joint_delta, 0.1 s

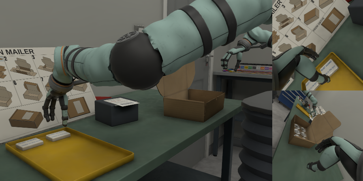R joints 15 61 6 89 132 -97 -29, 438 -398 167, 9 19 -98, 45 87 21, 44, tips 13 11 105, 18 68 105, 4 67 105. L joints 31 56 -25 79 67 -64 37, 562 419 59, 0 0 -100, -100 -5 0, 63, tips 13 -2 104, 18 -77 105, 4 -77 105. Torso joints 320. Base. Camera -114 760 276, 70 -69 -18, -70 -71 0

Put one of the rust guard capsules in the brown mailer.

R500500500500500500500499t500500500i501500500m500500500 L484486496482479535481492t500495500i500504500m500505500
